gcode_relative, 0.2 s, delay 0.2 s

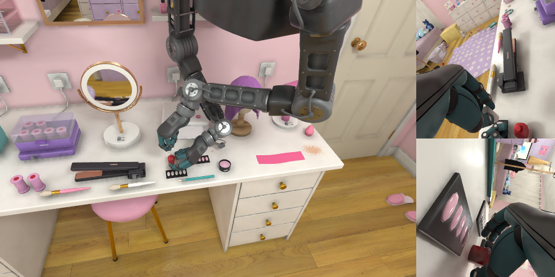R 187 -61 24, 69 -56 -45, 63 78 0, 55, tips 15 12 125, 23 82 125, 6 82 125, -10 41 66. L 211 -49 121, 2 -1 -100, -99 -17 -2, 2, tips 14 -38 124, 24 -57 126, 5 -53 124, -10 -43 55. Base. Camera 438 561 730, -40 -63 -66, -86 51 4

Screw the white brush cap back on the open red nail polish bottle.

T1 G91 G1 X0.0 Y0.0 Z0.0 A0.0 B0.0 C0.0 S55.6
T2 G91 G1 X-2.8 Y-5.1 Z-6.1 A0.0 B0.5 C-0.1 S0.0
